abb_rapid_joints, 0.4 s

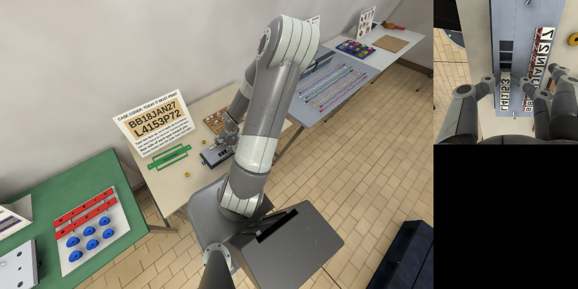R joints 51 32 23 136 -45 21 -5, 375 -178 73, 1 0 -100, 99 11 1, 15, tips 0 -21 175, 30 94 176, 0 17 177, -30 99 175. Torso joints 897. Base. Camera 0 122 872, 46 -26 -85, -50 -87 0
MoveAbsJ [51.1,31.6,22.6,136.2,-44.7,20.6,-4.6], vmax, fine, tool0;
g_MoveTo 14.9;
Set_thumb [0.0,-20.7,175.3];
Set_index [30.3,94.4,176.2];
Set_middle [0.0,17.5,177.2];
Set_ring [-30.3,99.1,174.9];
Set_torso [897.5];
Set_base [0.0,0.0,0.0];

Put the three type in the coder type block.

MoveAbsJ [50.4,32.0,22.0,136.1,-45.0,20.0,-4.0], vmax, fine, tool0;
g_MoveTo 0.5;
Set_thumb [0.0,-13.3,172.7];
Set_index [30.3,94.3,176.8];
Set_middle [0.0,4.6,172.5];
Set_ring [-30.3,98.7,175.1];
